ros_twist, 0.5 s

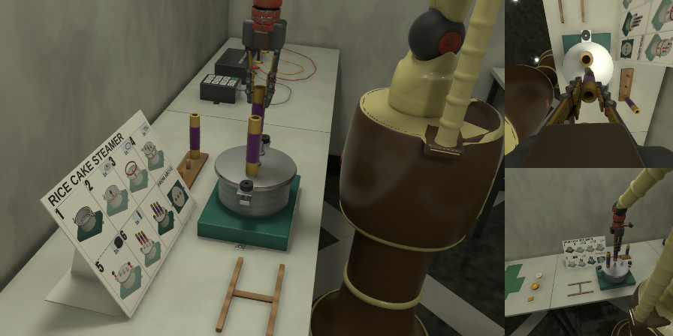R 409 205 340, 1 0 -100, 99 11 1, 28. Base. Camera 141 1211 760, 22 -83 -51, -95 -30 6

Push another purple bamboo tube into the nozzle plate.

twist: {linear: {x: -0.007, y: -0.004, z: -0.026}, angular: {x: 0.00, y: 0.03, z: 0.00}}
gripper: {position: 0.001}
cmd_vel: {linear: {x: 0.000, y: 0.000}, angular: {z: 0.000}}
